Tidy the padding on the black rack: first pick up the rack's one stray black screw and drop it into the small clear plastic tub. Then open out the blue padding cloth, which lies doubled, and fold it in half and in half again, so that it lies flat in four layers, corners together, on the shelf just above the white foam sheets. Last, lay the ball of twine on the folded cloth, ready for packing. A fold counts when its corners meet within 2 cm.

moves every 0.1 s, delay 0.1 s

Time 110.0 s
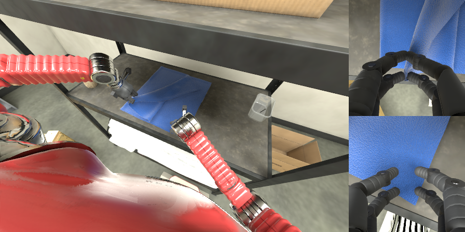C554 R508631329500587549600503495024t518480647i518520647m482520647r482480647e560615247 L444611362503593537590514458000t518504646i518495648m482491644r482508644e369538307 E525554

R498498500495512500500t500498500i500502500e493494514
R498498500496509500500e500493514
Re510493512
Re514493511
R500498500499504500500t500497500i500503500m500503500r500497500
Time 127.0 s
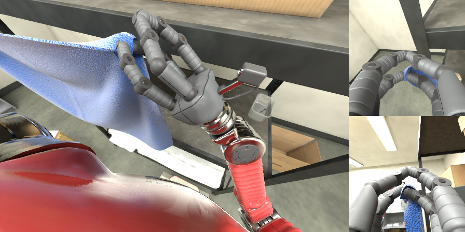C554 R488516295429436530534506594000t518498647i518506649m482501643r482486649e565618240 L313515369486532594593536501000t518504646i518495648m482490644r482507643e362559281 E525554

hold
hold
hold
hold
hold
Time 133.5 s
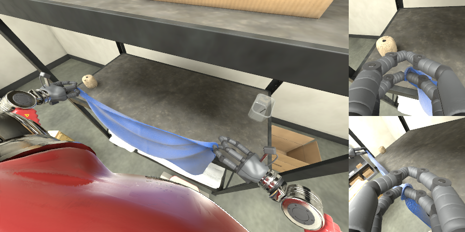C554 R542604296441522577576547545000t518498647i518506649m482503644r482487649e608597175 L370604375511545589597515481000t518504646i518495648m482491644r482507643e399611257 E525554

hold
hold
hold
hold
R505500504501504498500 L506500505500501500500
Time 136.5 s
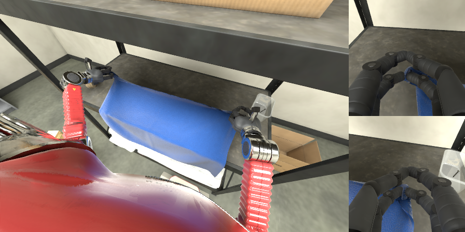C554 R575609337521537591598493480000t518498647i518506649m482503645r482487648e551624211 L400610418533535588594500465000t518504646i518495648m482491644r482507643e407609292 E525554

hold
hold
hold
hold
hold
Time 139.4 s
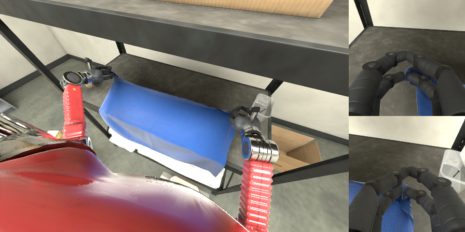C554 R575609337521537591598494480000t518498647i518506649m482503645r482487648e551624211 L400610418533535588594500465000t518504646i518495648m482491644r482507643e407609292 E525554

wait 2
R497495494502499504500 L496495495501500502500
R494492489503497508500 L492491489
R492490484504496511500 L489488484501499503500
R490489483505495512500 L489488483501499503500
R489489483505495513500 L489488483501500503500e495501488
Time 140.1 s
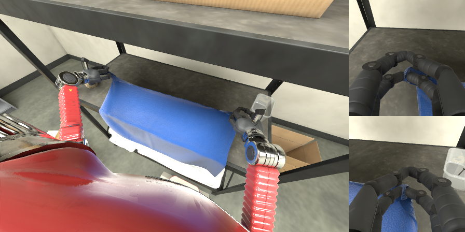C554 R572606333512535593599507485000t518498647i518506649m482503644r482487648e552623205 L397607413531535588594504466000t518504646i518495648m482491644r482507643e404610287 E525554

R489489483505496513500 L489488484500500504500e495501489
R489488482505496513500 L488487483500499504500
R490489482505495513500 L488488483501499503500
R490489482505495513500 L488487483501499503500
R489489483505495513500 L488488483501499503500
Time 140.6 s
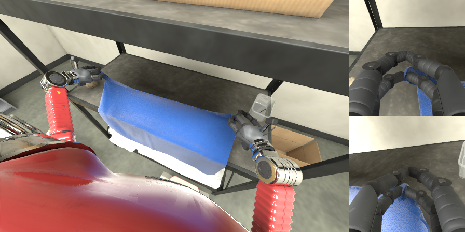C554 R566601324496527596595531495000t518498647i518506649m482503644r482487648e555622194 L390601405528536589594510467000t518504646i518495648m482491644r482507643e401610280 E525554

R488490484505494512500e512495478 L487488484500499503500
R487490484505493512500e516494478 L486489484
R485491484503492511500e519493480 L484489484499499501500
R483492485502490510500m500463472e522492482 L481491485497498500500
R481493487502488509500e526492485 L478492486496497499500
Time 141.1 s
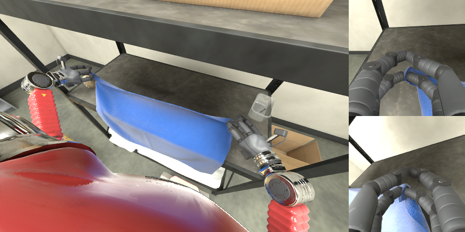C554 R557596315479517596586551509000t518498647i518506649m482503644r482487648e563619183 L382596396524538589594513469000t518504646i518495648m482491644r482507643e396608275 E525554

R481494487502488508500e529492487 L478492487496497498500
R480495487502488508500e530492489 L478492487496497498500
R480494487502487508500e531490491 L477492487496497498500
R480494488502487507500 L478493487496497498500
R480494488502487507500 L478493487496496498500
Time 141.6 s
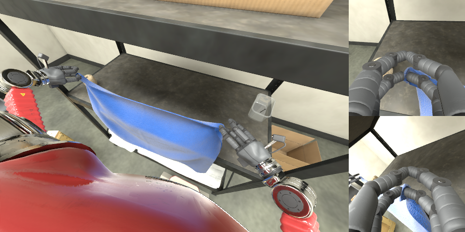C554 R546593308456510589573562529000t518498647i518506649m482502644r482487649e577614178 L370593389521544587596507473000t518504646i518495648m482491644r482507643e391604272 E525554

R480494488502487508500 L478492487496496498500e492494498
R481494488502487508500 L478492487496497499500
R480494488502487508500m500465473 L478492487496497498500
R481494488502488507500r500548464 L479493487496497498500
R484495489501490506500 L482494489497497499500
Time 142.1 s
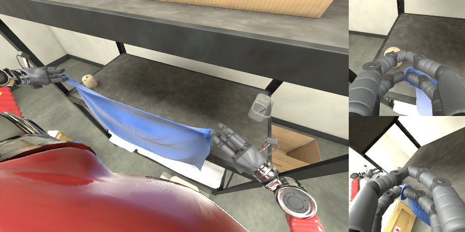C554 R535590301436499577555570546000t518498647i518506649m482501643r482486649e590610178 L358589382518550585598502479000t518504646i518495648m482491644r482507643e385600271 E525554

R488495492501492505500 L486495492498498499500
R493497496501495503500 L492496496
L498498499
hold
hold
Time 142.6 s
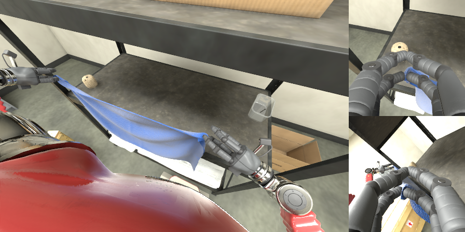C554 R530589298429494570546572552000t518498647i518506649m482501643r482486649e590610179 L354588379516552584598500481000t518504646i518495648m482491644r482507643e384598270 E525554

hold
hold
hold
hold
hold
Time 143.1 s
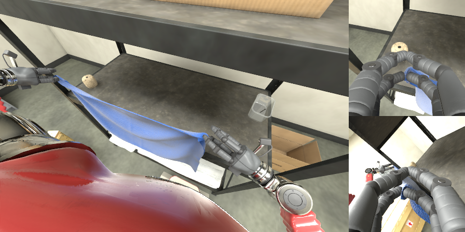C554 R530589298429494570546572552000t518498647i518506649m482501643r482486649e590610179 L354588379516552584598501481000t518504646i518495648m482491644r482507643e384598270 E525554

hold
hold
hold
hold
hold
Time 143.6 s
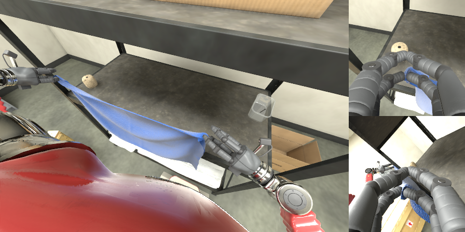C554 R530589298429494570546572552000t518498647i518506649m482501643r482486649e590610179 L354588379516552584598501481000t518504646i518495648m482491644r482507643e384598270 E525554

hold
hold
hold
hold
hold
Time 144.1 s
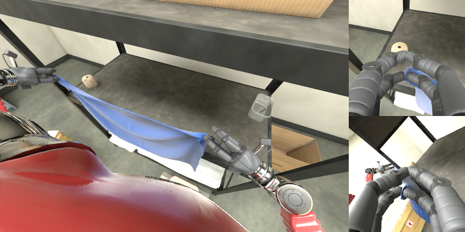C554 R530589298429494570546572552000t518498647i518506649m482501643r482486649e590610179 L354588379516552584598501481000t518504646i518495648m482491644r482507643e384598270 E525554

hold
hold
hold
hold
hold
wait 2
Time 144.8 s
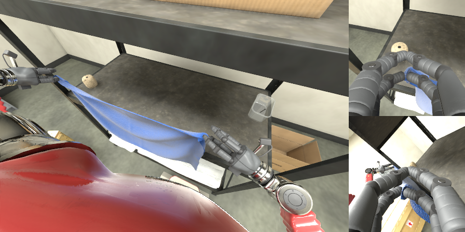C554 R530589298429494570546572552000t518498647i518506649m482501643r482486649e590610179 L354588379516552584598501481000t518504646i518495648m482491644r482507644e384598270 E525554

hold
hold
hold
hold
hold
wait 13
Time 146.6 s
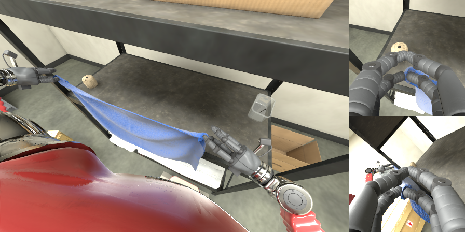C554 R530589298429494570546572552000t518498647i518506649m482501643r482486649e590610179 L354588379516552584598501481000t518504646i518495648m482491644r482507644e384598270 E525554

hold
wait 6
R502499498501501500500 L501499499497500496500
R504499496502502500500 L503500498495501493500
R506500495503502499500 L504500497494502491500
R507500495504502499500 L505500497494502490500
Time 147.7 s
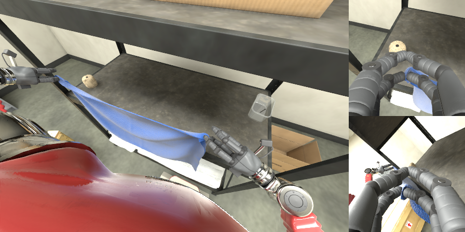C554 R531589297431493572547571553000t518498647i518506649m482501643r482486649e590609176 L355589378521554581598493480000t518504646i518495648m482491644r482507644e382596271 E525554

R507500496504502499500 L505500498494501490500e497496508
R506500496503502500500 L505501498494501490500m500535476
R506500496503502500500 L505500498494502490500
R506499495503503499500 L504500497494502490500
R506499495504503499500 L504501497494502490500
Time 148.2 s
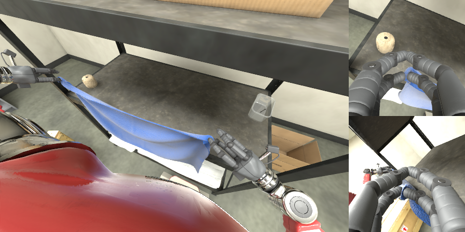C554 R535589295433490574550567555000t518498647i518506649m482501643r482486649e586608171 L358589377533558574594473479000t518504646i518495648m482491644r482507644e380593275 E525554

R507500496504502500500 L505500498494502490500
R507500496503502500500 L505500498494502490500
R507500496503502499500 L505501498494502490500
R506499495504502499500 L505500498495501490500
R506500495504503500500 L504500497494501490500
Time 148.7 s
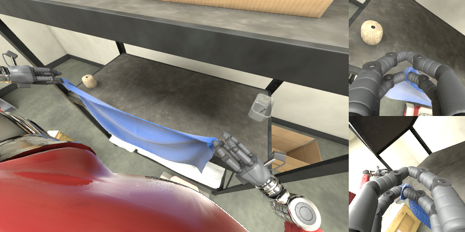C554 R539590293436486576554562557000t518498647i518506649m482501643r482486649e581608167 L361590376547558566586453480000t518504646i518495648m482491644r482507644e378591278 E525554

R506500496503503500500 L504501497494502491500
R506500496503502499500 L505501498494502490500
R507499496504502499500 L505501498494502490500
R507499496504503499500 L505501498494502490500
R506500495503502499500 L505501497494502490500
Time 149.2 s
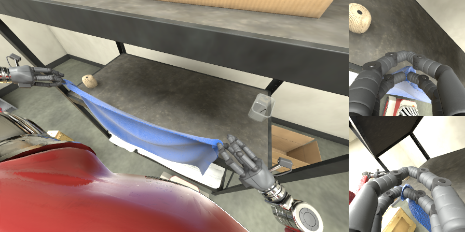C554 R542590291440482578558558558000t518498647i518506649m482501643r482486649e574607163 L364591374559556558576437483000t518504646i518495648m482492643r482507644e377588281 E525554

R506500495503502499500 L504501497494501490500e494492500
R507500496504503500500 L505500498494501490500e493491499
R507500496504503500500 L505501498494502490500e494491500
R505500496503502499500 L504501498495502491500e495493500
R504500497502501499500 L503500498496501493500r500464474e495494499
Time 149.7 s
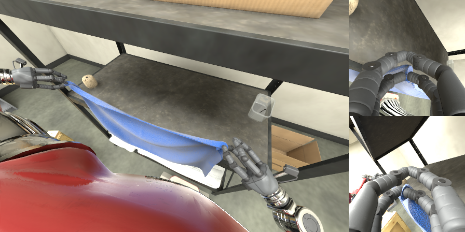C554 R546591289443478579561553559000t518498647i518506649m482501643r482486649e568607161 L367593373571550550562422489000t518504646i518495648m482492643r482508644e374584281 E525554

R503499498
R501498499501501500500 L500499499499500499500
hold
R500499500
hold
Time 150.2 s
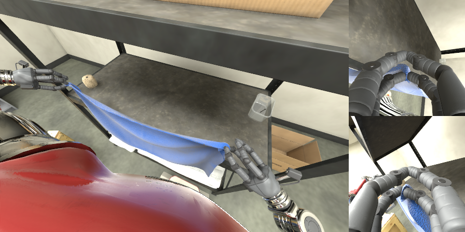C554 R547591288444477580562552559000t518498647i518506649m482501643r482486649e567607160 L367593372573548548558419491000t518504646i518495648m482492643r482508644e373583281 E525554

hold
hold
hold
hold
hold
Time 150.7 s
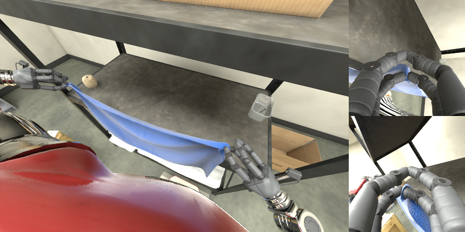C554 R547591288444477580562552559000t518498647i518506649m482501643r482486649e567607160 L367593372573548548558419491000t518504646i518495648m482492643r482508644e373583281 E525554

hold
hold
L498499501
L497499502
L496498502
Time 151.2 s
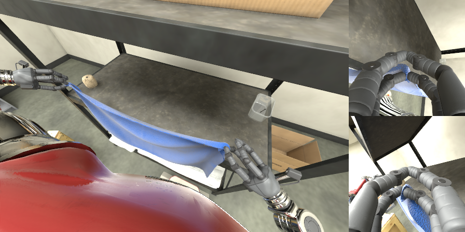C554 R547591288444477580562552559000t518498647i518506649m482501643r482486649e567607160 L367593373573548548558419491000t518504646i518495648m482492643r482508644e373583281 E525554

L496498502
L495499502
L495499501
L496499501
L496498502
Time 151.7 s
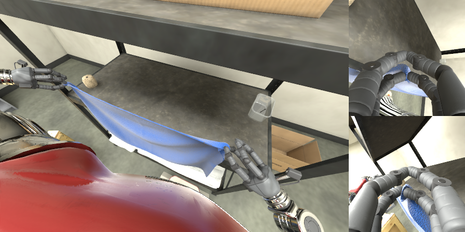C554 R547591288444477580562552559000t518498647i518506649m482501643r482486649e567607160 L365593373573548548558419491000t518504646i518495648m482492643r482508644e372581283 E525554

L495499502
L495499502
L495499502
L496498502
L501499499
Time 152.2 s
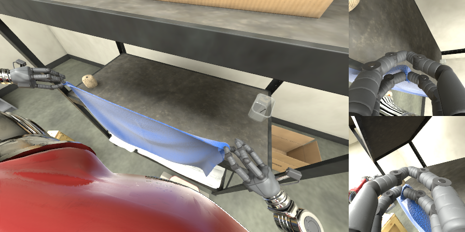C554 R547591288444477580562552559000t518498647i518506649m482501643r482486649e567607160 L362593375573548548558419491000t518504646i518495648m482492643r482508644e371578285 E525554

hold
hold
hold
R500499500
hold
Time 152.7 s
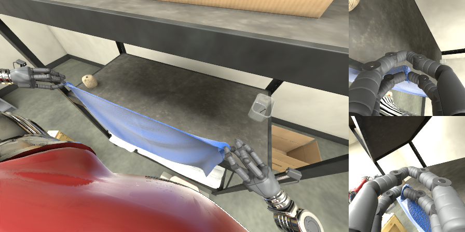C554 R547591288444477580562552559000t518498647i518506649m482501643r482486649e567607160 L363593374573548548558419491000t518504646i518495648m482492643r482508644e372579284 E525554

hold
hold
hold
hold
hold
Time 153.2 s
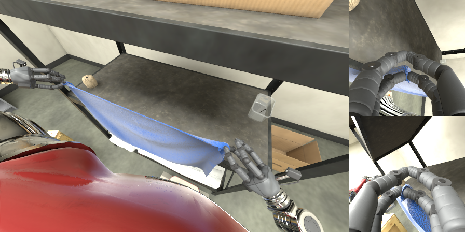C554 R547591288444477580562552559000t518498647i518506649m482501643r482486649e567607160 L363593374573548548558419491000t518504646i518495648m482492643r482508644e372579284 E525554

hold
hold
hold
hold
Lm500534477
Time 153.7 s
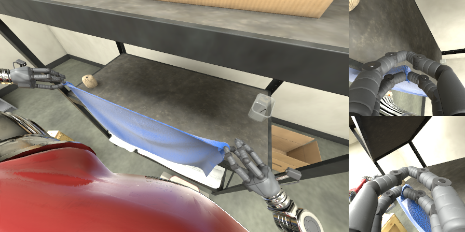C554 R547591288444477580562552559000t518498647i518506649m482501643r482486649e567607160 L363593374573548548558419491000t518504646i518495648m482492643r482508644e372579284 E525554

hold
hold
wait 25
L500498499496498497500
L500499499492495494500
L499500499490493493500
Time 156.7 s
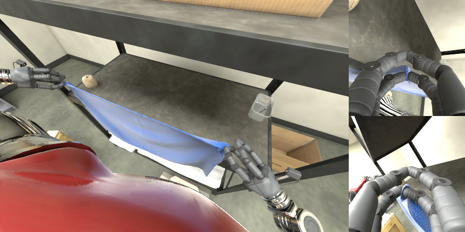C554 R547591288444477580562552559000t518498647i518506649m482501643r482486649e567607160 L363593374574548548556417496000t518504646i518495648m482492643r482508645e371579284 E525554

L499500499488492492500
L500500498486492491500
L500500498486491491500
L500500498487491491500
L500500498487492491500
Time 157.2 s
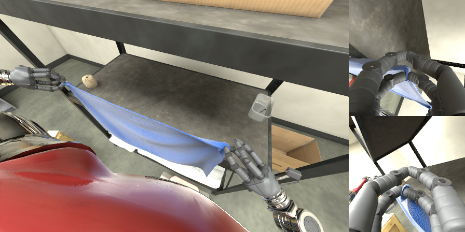C554 R547591288444477580562552559000t518498647i518506649m482501643r482486649e567607160 L363594374574548548541412524000t518504646i518495648m482492643r482508645e371579283 E525554

L499501498486492491500
L499501499486491491500
L500500499486491491500
L500500498487491491500
L500500498487491491500
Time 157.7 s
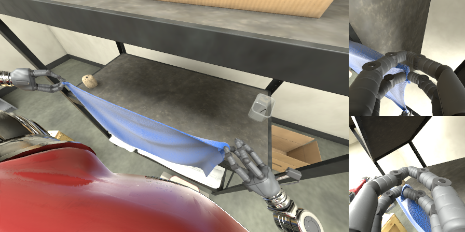C554 R547591288444477580562552559000t518498647i518506649m482501643r482486649e567607160 L363595373574547548521416551000t518504646i518495648m482492643r482508645e371579282 E525554

L500501498486491491500
L500501498486491491500
L500500498487492491500
L500500499487492490500
L499500499486491490500
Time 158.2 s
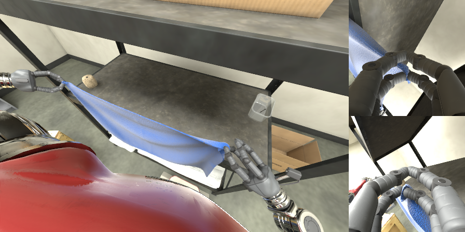C554 R547591288444477580562552559000t518498647i518506649m482501643r482486649e567607160 L363595372574547548498430572000t518504646i518495648m482492643r482508645e370578281 E525554

L499501498486491491500e501502500
L500500498487492492500
L500500499490493493500
L500500499493495495500
L500499499496498497500
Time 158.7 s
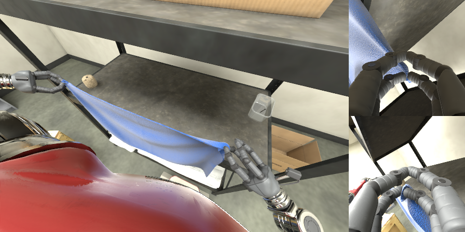C554 R547591288444477580562552559000t518498647i518506649m482501643r482486649e567607160 L363596371574547548477450583000t518504646i518495648m482492643r482508645e370579280 E525554

hold
hold
hold
hold
hold
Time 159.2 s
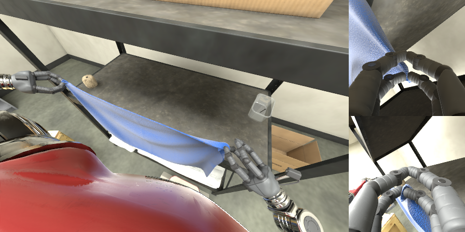C554 R547591288444477580562552559000t518498647i518506649m482501643r482486649e567607160 L363596371575547548476452584000t518504646i518495648m482492643r482508645e370579280 E525554

hold
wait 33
R500499499 L500498499503502503500
R500499498 L500497499507504505500
R499498498 L500497498510506506500
R499498498 L501496498512507508500
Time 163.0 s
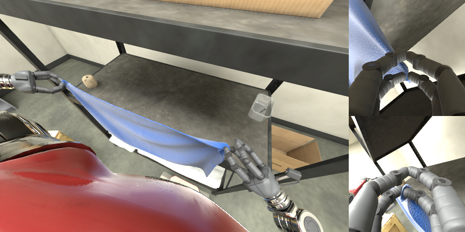C554 R547591288444477580562552559000t518498647i518506649m482501643r482486649e567607160 L363596371574547548482445582000t518504646i518495648m482492643r482508645e370579280 E525554

R499498498 L501496498513507509500
R500499497 L501496498513507508500
R499499497 L501496498513508508500
R499498498 L501496498513508509500
R499498498 L501496498513508509500
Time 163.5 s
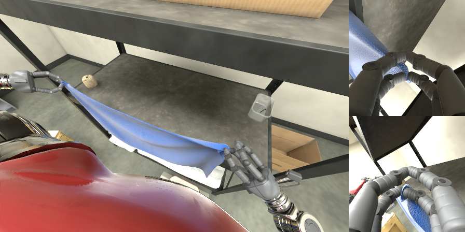C554 R546591287444477580562552559000t518498647i518506649m482501643r482486649e566606159 L363595370574547549502426567000t518504646i518495648m482492643r482508645e371581278 E525554

R499499497 L501496498512508508500
L501496498512508508500
R499498498 L501496497513508509500
R500498498 L501496497513508509500
R500499497 L501496498513507508500
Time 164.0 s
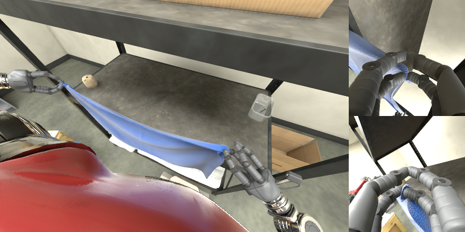C554 R545590285444477580562552559000t518498647i518506649m482501643r482486649e565606157 L364593369573547549524415546000t518504646i518495648m482492643r482508645e371582277 E525554

R499499497 L501496498513507508500
L501496498512508508500
R499498498 L501496498512508509500
R499498498 L501496498513508509500
R499498498 L500496498513508508500
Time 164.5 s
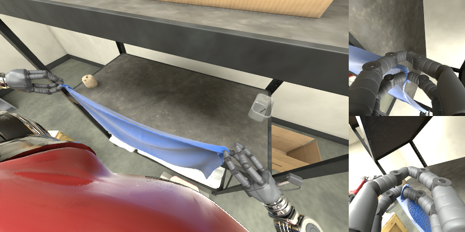C554 R545590284444477580562552559000t518498647i518506649m482501643r482486649e565605156 L364592368572547550543412521000t518504646i518495648m482492643r482508645e372583276 E525554

R499499498 L500496498512507508500
R500499498 L501497499509505506500
R500499498 L501497499507504505500
hold
hold
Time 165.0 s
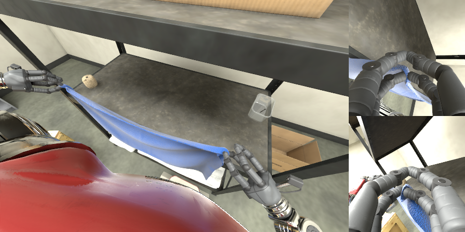C554 R545590283444477580562552559000t518498647i518506649m482501643r482486649e564604156 L365591367572547551554416501000t518504646i518495648m482492643r482508645e372584276 E525554

hold
hold
hold
hold
hold
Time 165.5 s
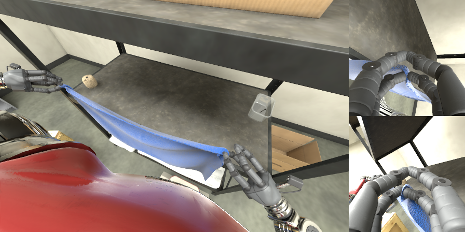C554 R545590283444477580562552559000t518498647i518506649m482501643r482486649e564604156 L365591367572547551554416501000t518504646i518495648m482492643r482508645e372584276 E525554

hold
hold
hold
hold
hold
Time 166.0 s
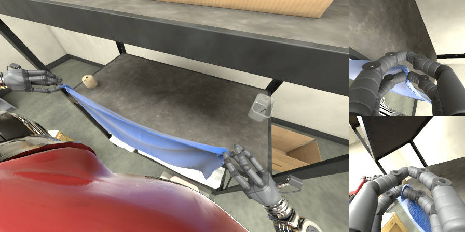C554 R545590283444477580562552559000t518498647i518506649m482501643r482486649e564604156 L365591367572547551554416501000t518504646i518495648m482492643r482508645e372584276 E525554

R503497504501502497500 L503498505
R506497509502505494500 L507497510
R507497512502506492500 L509497513e503501510
R507496512502507492500 L509497513
R508496511503507492500 L509497513
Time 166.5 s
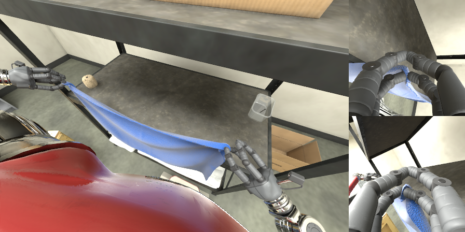C554 R547590288449480583572543555000t518498647i518506649m482501643r482486649e565606158 L368590372572547551554416501000t518504646i518495648m482492643r482508645e373584279 E525554

R508497511503507492500 L509497513
R508497512502507492500 L509497514
R507497512502506492500 L509497513
R507497511503506492500 L508497513
R507497511503507492500 L509496513
